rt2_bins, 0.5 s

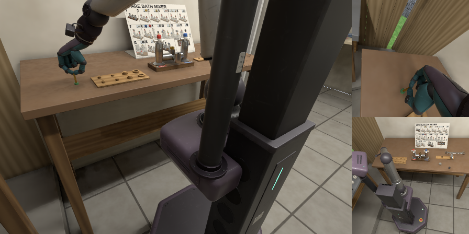R 483 327 889, 0 0 -100, 70 71 0, 0, tips 18 37 106, 19 53 108, 7 44 68, -10 41 61, -22 40 55. Base. Camera -275 412 1151, 68 -50 -53, -56 -83 5

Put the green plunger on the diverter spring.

0 124 87 161 128 128 128 255 128 128 128 128 128 128 128 128 128 128 128 128 128 128 128 128 128 128
